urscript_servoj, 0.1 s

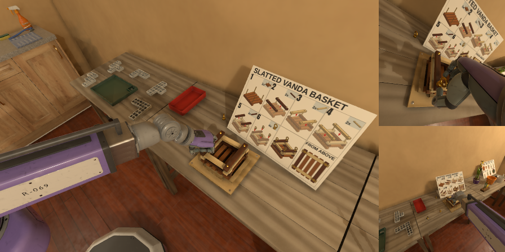R joints 25 77 44 -9 -42 15, 609 -268 879, -2 1 -100, 82 -57 -2, 16, tips 17 23 104, 17 72 106, 6 36 87, -8 31 78, -18 32 70. Torso joints 697. Base. Camera 262 -527 1485, 51 45 -73, 54 -83 -14
servoj([0.4394, 1.3485, 0.044, -0.1570, -0.7335, 0.2542])
rq_move(212)
set_thumb([0.017, 0.023, 0.104])
set_index([0.017, 0.072, 0.106])
set_middle([0.006, 0.036, 0.087])
set_ring([-0.008, 0.031, 0.078])
set_little([-0.018, 0.032, 0.070])
set_torso([0.697])
set_base([0.000, 0.000, 0.0000])

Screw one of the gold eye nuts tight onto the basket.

servoj([0.5316, 1.3509, 0.052, 0.2934, -0.7546, -0.4814])
set_thumb([0.017, 0.024, 0.105])
set_index([0.016, 0.071, 0.105])
set_middle([0.006, 0.037, 0.087])
set_ring([-0.008, 0.031, 0.077])
set_little([-0.018, 0.032, 0.071])
set_base([0.000, 0.000, -0.0001])
